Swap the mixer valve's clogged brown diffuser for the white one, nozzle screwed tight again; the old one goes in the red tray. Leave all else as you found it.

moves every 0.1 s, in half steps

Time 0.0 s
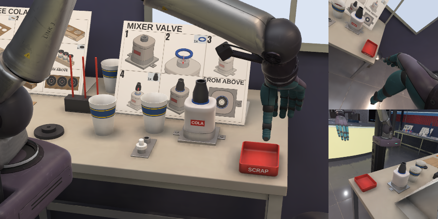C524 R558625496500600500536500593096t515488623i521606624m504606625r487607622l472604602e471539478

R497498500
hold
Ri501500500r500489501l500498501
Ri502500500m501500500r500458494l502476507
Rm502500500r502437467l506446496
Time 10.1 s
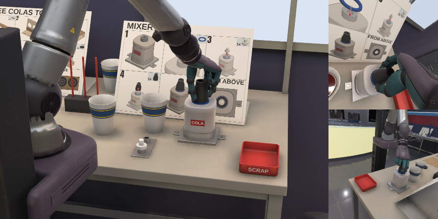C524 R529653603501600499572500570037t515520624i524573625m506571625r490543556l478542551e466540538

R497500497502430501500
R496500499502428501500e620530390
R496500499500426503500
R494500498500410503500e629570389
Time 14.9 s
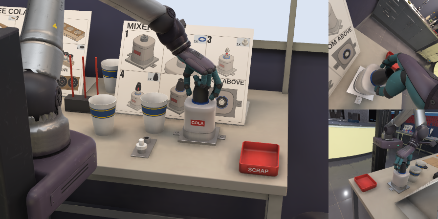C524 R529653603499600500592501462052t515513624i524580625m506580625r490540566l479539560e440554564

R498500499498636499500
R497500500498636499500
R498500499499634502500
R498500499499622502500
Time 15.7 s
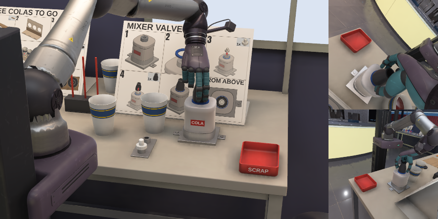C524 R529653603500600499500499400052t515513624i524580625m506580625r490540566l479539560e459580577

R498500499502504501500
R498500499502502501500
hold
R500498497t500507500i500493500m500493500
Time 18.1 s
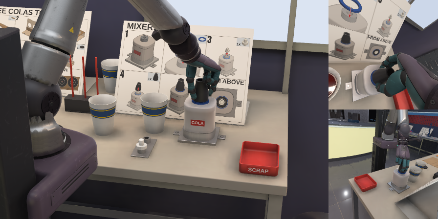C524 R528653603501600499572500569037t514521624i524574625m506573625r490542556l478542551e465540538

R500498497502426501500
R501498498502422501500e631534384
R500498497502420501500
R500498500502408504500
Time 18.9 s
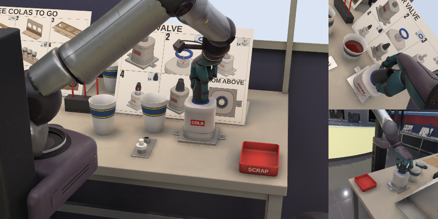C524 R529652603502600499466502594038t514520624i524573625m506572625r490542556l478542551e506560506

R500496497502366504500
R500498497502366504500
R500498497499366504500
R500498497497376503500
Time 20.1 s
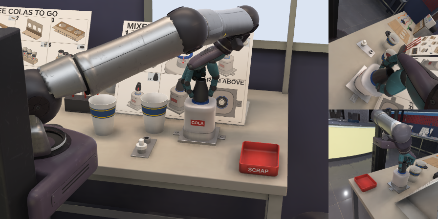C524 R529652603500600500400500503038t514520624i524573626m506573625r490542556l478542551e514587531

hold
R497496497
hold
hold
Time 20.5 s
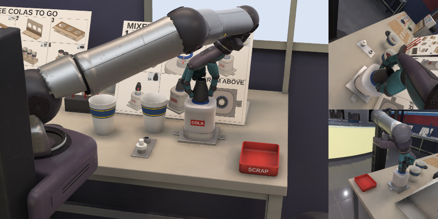C524 R529652603500600500400500503038t514520624i524573626m506573625r490542556l478542551e514587531

Rt501511498i499494499m500495499
R497498497500506500500t501500500i500500501m500499500
R497498497500526500500t500498500i500502500m500502500
R498498499500552500500t500496500i500504500m500504500
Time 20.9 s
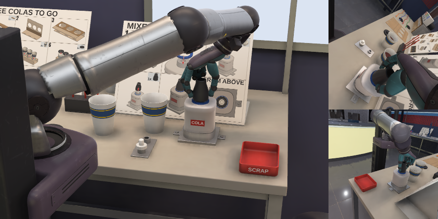C524 R528652603500600500401500510042t513518624i524575626m506574625r490542556l478542551e514586530

R498498499500584500500t501494500i500507500m500507500r500499502l500499501
R498498499500610500500i500505500l500498504e504442395
R497498497500626500500t501497500r500499506l500499503
R497496497503634500500t501500500m501501500r500499504l501498503
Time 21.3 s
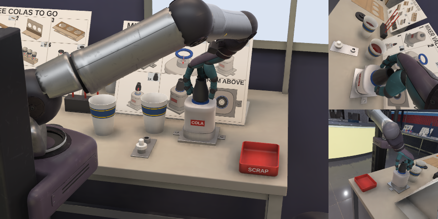C524 R529652603500600499425501566053t515513624i524580626m506580626r490540561l478540555e515577515

R497496497503634500500l501499504
R497498497503636500500r500500502l501499504
R497500497501634498500r500500502l500501503
R497500497501632498500r500500502l500500502
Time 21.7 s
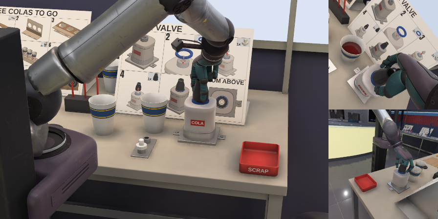C524 R528652603500600498492501600052t515513624i524581626m507581626r490540564l478539559e505559506

R498498499501618498500r500500502
R500496497503602497500r500500502
R501494498503590497500e372434603
R501494498503582497500
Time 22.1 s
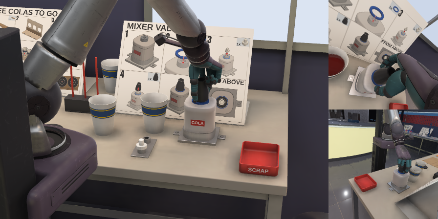C524 R528653603499600499549501587052t515513624i524581626m507581626r490540566l478539560e485543520

R500492500501576498500e370470612
R500492500500574497500e370486612
R500492500500574497500e373500609
R500494500500582497500e375516609
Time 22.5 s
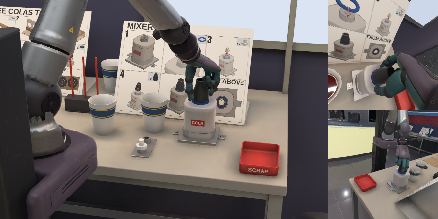C524 R528653603498600500581501559052t515513624i524581626m507581626r490540566l478539560e465540538

R500494500500590497500
R502494501498600496500
R502494501498612496500e399564603
R502494501498624496500
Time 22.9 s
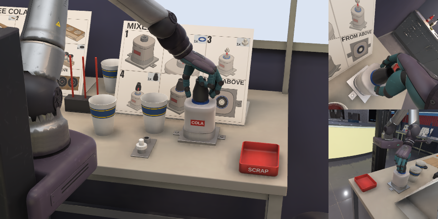C524 R528652603499600500600501504052t515513624i524581626m507581626r490540566l478539560e446546555

R500494500497632497500
R498496499498634499500
R497498500498634499500
R497500500498634499500
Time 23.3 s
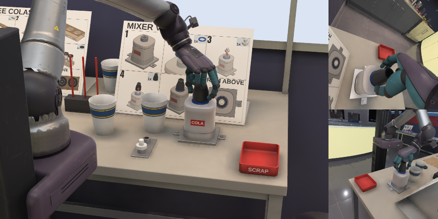C524 R529652603500600501575500433052t515513624i524581626m507581626r490540566l478539560e441560569

R497500500499634502500
R497500500499626502500
R497500497497610503500
R497500497497584503500
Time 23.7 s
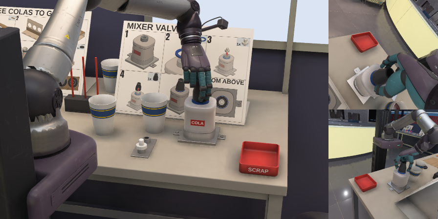C524 R529652603501600500514500401052t515513624i524581626m507581626r490540566l478539560e454575576

R497498497499550502500
R498498499
hold
hold
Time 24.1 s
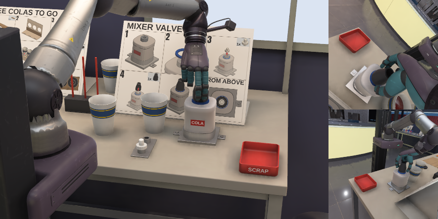C524 R528652603501600500499500400052t515513624i524581626m507581626r490540566l478539560e459579577

hold
hold
hold
hold
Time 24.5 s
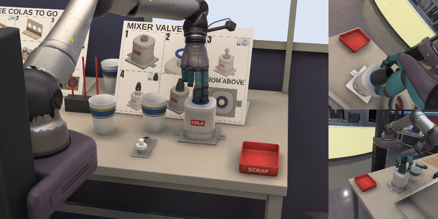C524 R528652603500600500499500400052t515513624i524581626m507581626r490540566l478539560e460579577

R501500498
hold
hold
hold
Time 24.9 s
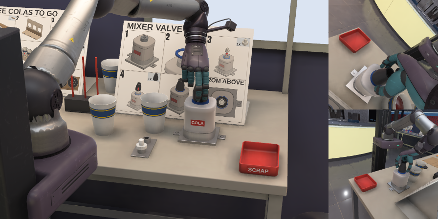C524 R529652603500600500499500400052t515513624i524581626m507581626r490540566l478539560e460579577

Rt500504500i500496500m500496500
Rt500512500i500487500m500487500
R500498497502498501500t500512500
R500498497502492501500t500503499i499498499m500499499
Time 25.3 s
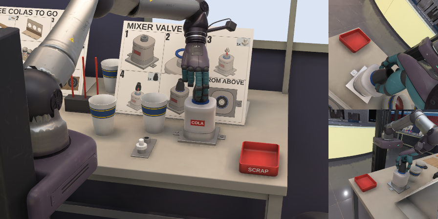C524 R529652603500600500499500400039t515519625i525573626m507573627r490540566l478539560e460579577

R498500499502474501500t501510498i499496498m499497498r500500498l501501498
R498500499500450500500t501519496i499492498m499493497r500500497
R498498499500416500500t501521495i499490498m500491497r500500497l501500497
R500496497500386500500t501522495i499488498m500489497r500500497l501500497
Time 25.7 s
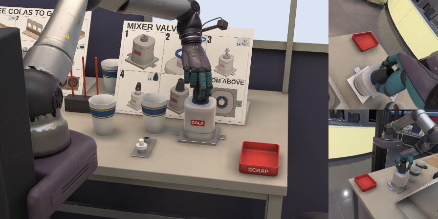C524 R529652604499600500531501405038t516521624i524574625m506573625r490540563l479539557e454575576

R500496497498368499500r500500497
R500496497500358497500r500500497l500500498
R498496499500356497500r500500497l500500498
R498496499501356498500
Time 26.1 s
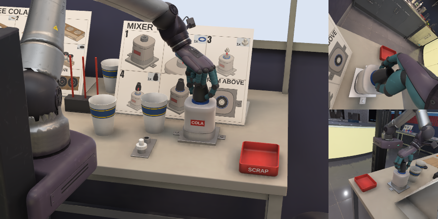C524 R529652603499600500590500456037t515520624i524573625m506573625r490540559l479539554e441559569

R500498497500358500500r500501498l500501498
R500498497500360500500
R500498497501376498500
R498498499501396498500t500522494r500501499l500501498
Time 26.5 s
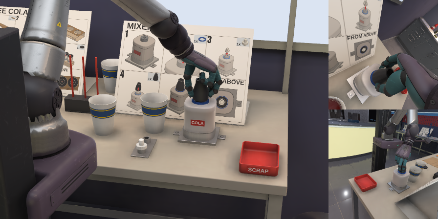C524 R529652603499600499595501531037t516520624i525573625m506573625r490541558l478540552e448545553

R498498499503412500500
R498498499503420500500e614474398
R500498497503424500500t501521495r499501499
R500498497503428500500e622502391
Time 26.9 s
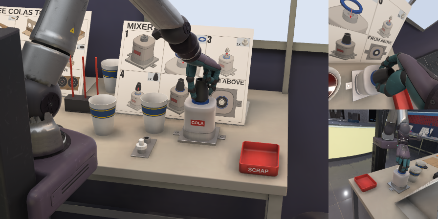C524 R528652603500600499571501570037t515521624i525573625m506573625r490542556l478541551e466539537

R500498497502428501500
R500498497502424501500e624534388
R500498497502412501500
R498498499502400501500e636580388
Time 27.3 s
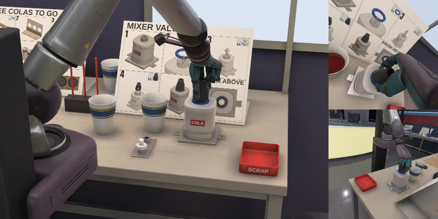C524 R528652603501600498532501595037t514521624i525573625m506573625r489542556l478541551e486543519

R498496499503384503500
R501496498502372504500
R501496498502362504500
R501496498502358504500
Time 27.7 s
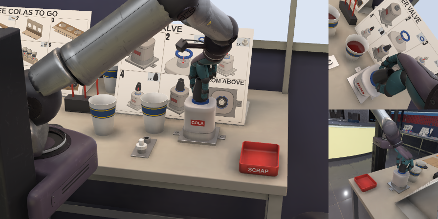C524 R528652604501600499461501592037t514520624i525572625m506573625r489542556l478541551e507562506

R500498497502358504500
R500498497500358503500
R500500497500370503500
R500498497499384502500
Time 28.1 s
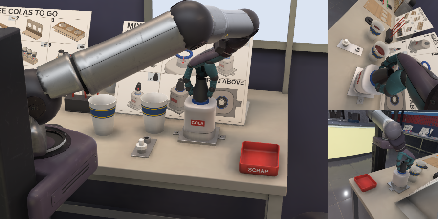C524 R529652604501600501407500537037t515520624i525572625m506572625r489542556l478541551e515580518

R498496496499414502500
R497492497499442502500
R500492497499468502500
hold
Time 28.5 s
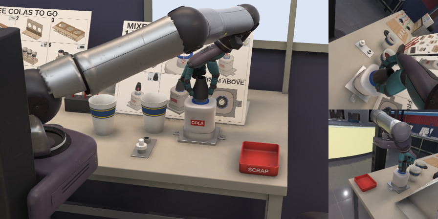C524 R529651604500600501400500504037t515520624i525572626m506573625r489542556l478541551e514586530

R500496497497494500500
hold
hold
R497500497i497489497m501490497r500501499
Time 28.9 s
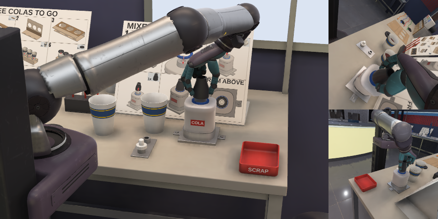C524 R529651603500600500400500502037t515520624i525572625m506573625r489542556l478541551e514587531

R497496497
R497486497
R497470497500502500500
R495452493500506500500
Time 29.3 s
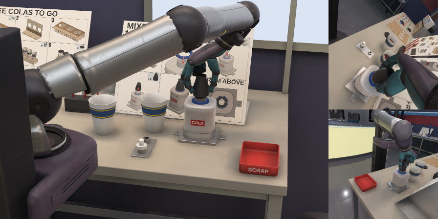C524 R529648603500600500400500503038t514520624i524572625m506573625r490543556l478541551e513586531

R487442478500516500500
R470448450501534498500
R455462421501550498500
R442480399500560500500
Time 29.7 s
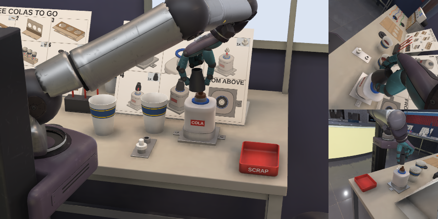C524 R524640595501600500403501522038t514520624i524572625m507573625r490543556l478541551e513575518

R436502394500564503500e469416338
R437532399500564503500e463434354
R445562412502566501500e465454376
R459590432500566500500
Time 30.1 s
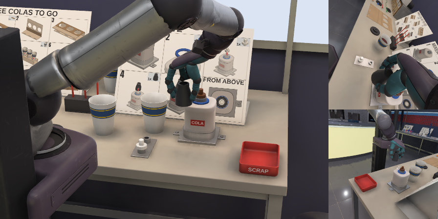C524 R515646579500600500417500556038t514520624i524572625m507573625r490543556l478541551e508563494

R471608451500566500500
R481618470502564501500
R487620481502562501500
R492614488500556500500
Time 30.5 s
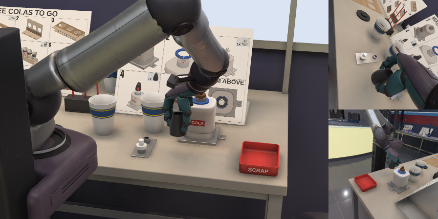C524 R512666574499600500443500582038t514520624i524572625m507573625r490543556l478541551e507563485

R495602493501544498500
R497584497501526498500t503522494
R497564497
R498540499
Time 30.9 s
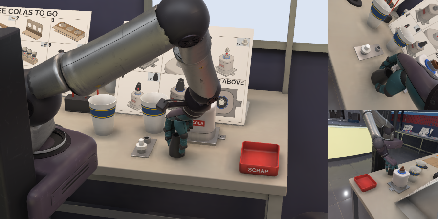C524 R512680573500600500457500590038t515520624i524572625m507573625r490543556l478541551e511569486

R498522499
hold
Ri499490498m500492498
R498510499
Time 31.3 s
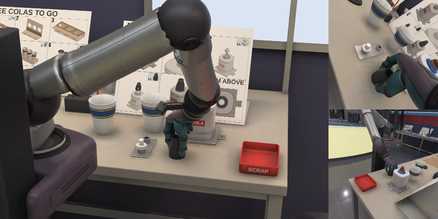C524 R512681573500600501457499590037t515519624i524572625m507572624r490543556l478541551e512570486

hold
hold
R498506499t501514497i499494499m500495499
R498502499t500502500i500499500m500499500
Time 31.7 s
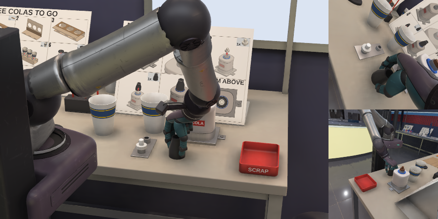C524 R512681573500600501457499590038t515519624i524572625m506572624r490543556l478541551e512570486

R498500499t500498500i500502500m500502500
R498498499t500496500i500504500m500504500
R498490499t500493500i500508500m500508500r500499501l500499501
R498478499t500492500i500509500m500510500r500499502l501498503
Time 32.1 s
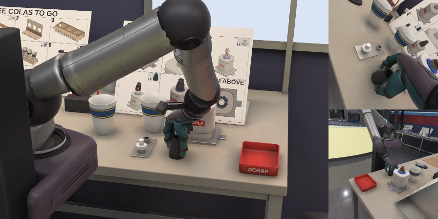C524 R512680573500600500457500590051t515513624i524579625m506579625r490542556l478541551e511570486

R498460499t500495500m500506500r500498506l501499505
R497440500i499503500r500499504l501499504
R499414502m500500501r501498504
R500394503t500500501r500498503l500500502
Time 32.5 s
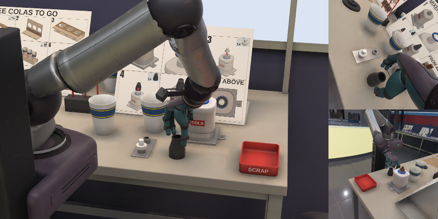C524 R512670574500600500457500590059t515510624i524583625m507583625r490540562l479539556e508564485

R505378510r500499503l500500502
R511370521t500501500
R524376542r500501502l500500502
R536390566
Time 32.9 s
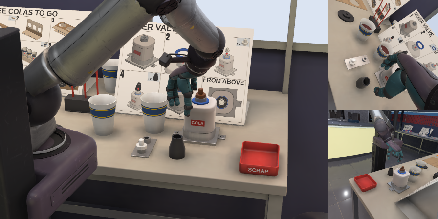C524 R514649578500600500457500590058t515510624i523583625m507583626r490540565l478539558e499554484

R550424592
R559456605l501500501
R559484605
R551498593
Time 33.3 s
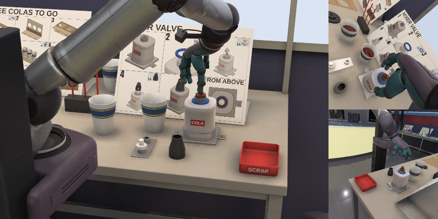C524 R524642595500600500457500590058t515510624i523583625m507583626r490540566l479539559e503556496

R539506571
R526508549
R514506526
hold
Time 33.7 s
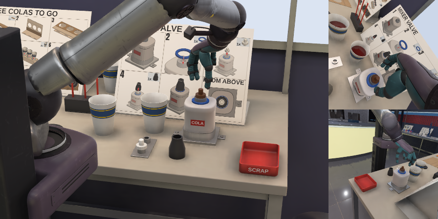C524 R528643603500600500457500590058t515510624i523583625m507583626r490540566l479539559e507561505

hold
hold
R498500499
hold
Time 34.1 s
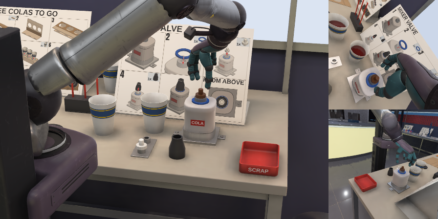C524 R529643603500600500457500590058t515510624i523583625m507583626r490540566l479539559e507561506

R498506499t500505500i500494500m500495499
R498518499m500495499
R498534499t500505500m500495500
R498548499t500504500i500496500m500496500
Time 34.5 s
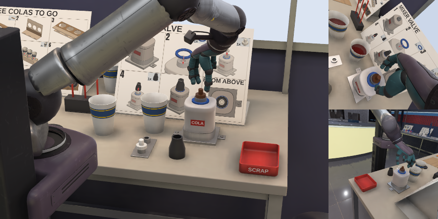C524 R529647603500600500457500590047t515516624i523577625m506577625r490540566l479539559e507562506

R498548499t500504500i500496500m500496500
R498540499t500504500i500496500m500495500
R497524500t500504500i500496500m500496500
Rt500504500i500496500m500496500
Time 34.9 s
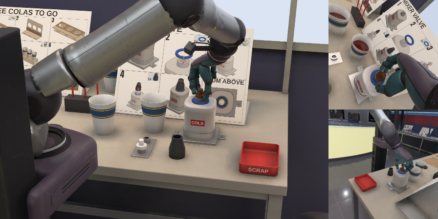C524 R529653603500600500457500590037t515520624i523572625m506572625r490540566l479539559e510566507

Rt500504500i500496500m500496500
Rt500504500i500496500m500496500
Rt500504500i500497500m500496500
Rt500504500i500496500m500496500
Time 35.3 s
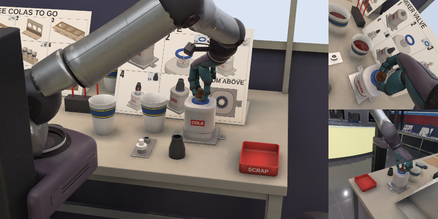C524 R529653604500600500457500590028t515525624i523568625m506567625r490540566l479539559e510566507

Rt500504500m500496500
Rt500501500i500501500m499500500
Rt500505499i500499500m500498499r500500499l500500499
Rt500507498i500498499r500500497l500500498
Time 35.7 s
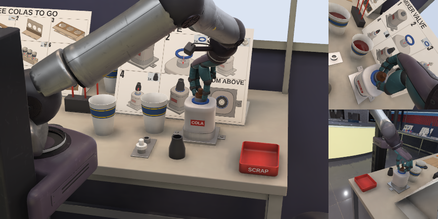C524 R529653603500600500457500590026t515526624i524567625m506566625r490540565l479539559e510566507

Rt500508498i500496499m500496499l500500497
Rr500500497
Rr500501497l500500498
Rt501508498i499496499m500495498l500501498
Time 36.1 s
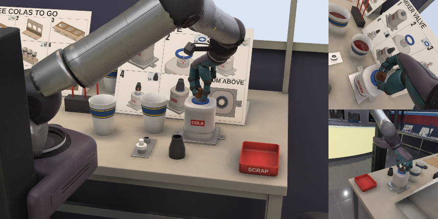C524 R529653604500600500457500590024t515527624i524567625m506566625r490541561l479539556e510566507

Rt501509498i499495499r500501497l501501498
hold
Rt501510498m500494498r500501497l500501498
R496500499
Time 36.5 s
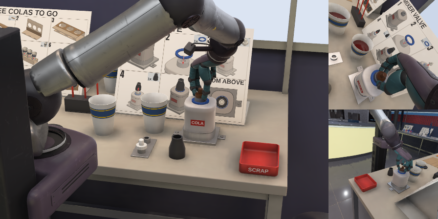C524 R529653604500600500457500590024t515527624i524566625m506566625r490542558l479541553e510566507

hold
Ri499495499r499501498l500501498
hold
hold
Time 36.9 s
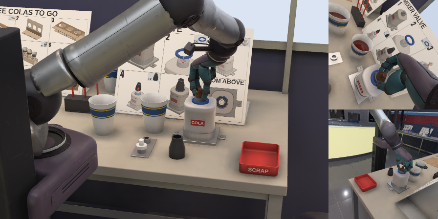C524 R529653604500600500457500590024t515527624i523566625m506565625r490542556l478542551e510566507

R497492497
R498484496
R505470491
R516458479
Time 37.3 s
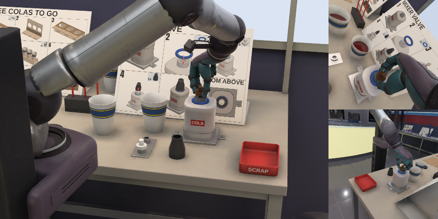C524 R529650603500600500457500590023t515527624i523566625m506565625r490542556l478542551e509565506

R537460458
R558472434
R575484414
R584492404
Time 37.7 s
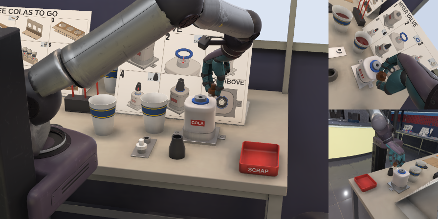C524 R539646592500600500457500590023t515527624i523566625m506565625r490542556l478542551e509564500

R588496399
R590500398
R591510399
R587522401e520544462
